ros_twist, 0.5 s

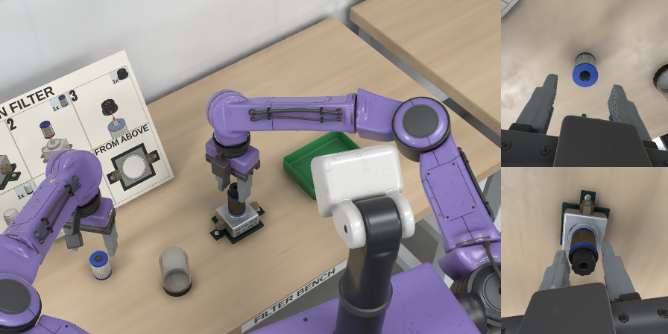R 553 -25 115, 0 0 -100, 86 50 0, 40. L 551 266 97, 0 0 -100, -57 -82 0, 62. Base. Camera -369 321 1300, 61 -25 -75, -40 -92 -2

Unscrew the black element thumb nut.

right_twist: {linear: {x: -0.001, y: -0.001, z: -0.001}, angular: {x: 0.00, y: 0.00, z: -2.09}}
right_gripper: {position: 0.040}
left_twist: {linear: {x: 0.000, y: 0.000, z: 0.000}, angular: {x: 0.00, y: 0.00, z: 0.00}}
left_gripper: {position: 0.062}
cmd_vel: {linear: {x: 0.000, y: 0.000}, angular: {z: 0.000}}
